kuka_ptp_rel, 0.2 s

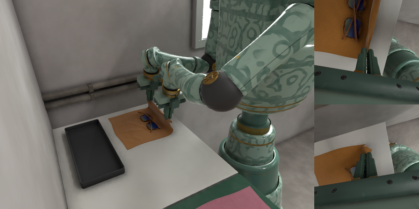R joints 6 4 -10 109 43 -141 -41, 371 -253 68, 5 -25 -97, -98 -21 0, 2. L joints 57 9 -95 94 73 -81 35, 334 -75 68, 5 -25 -97, -98 -20 0, 4. Torso joints 409. Base. Camera 529 691 548, -17 -86 -48, -97 22 -4

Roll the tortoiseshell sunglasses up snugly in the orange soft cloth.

R: PTP_REL {A1 6.57, A2 -0.83, A3 -0.75, A4 -7.41, A5 -0.44, A6 1.32, A7 -0.29}
R: GRIP(5.0)
L: PTP_REL {A1 1.48, A2 0.33, A3 2.10, A4 -5.33, A5 3.17, A6 2.10, A7 -7.21}
L: GRIP(5.9)
